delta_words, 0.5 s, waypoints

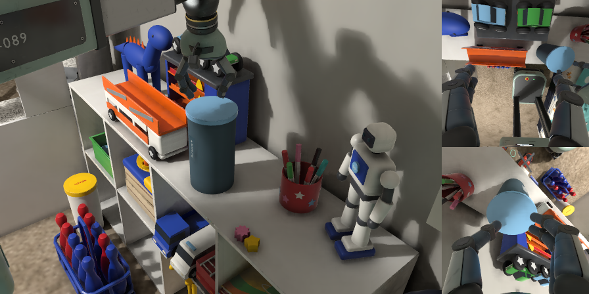R -29 386 784, 3 98 19, -99 0 16, 47, tips 0 -32 146, 12 32 148, -12 31 147. L -123 226 975, 0 100 0, 60 0 -80, 126, tips 0 75 145, 12 -74 147, -12 -74 147. Camera 650, 0 56 83, 100 -1 0

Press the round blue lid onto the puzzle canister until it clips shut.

R left 46 up 41 near 67 tipaway 0 open 52t500473500i500526499m500527500 L right 0
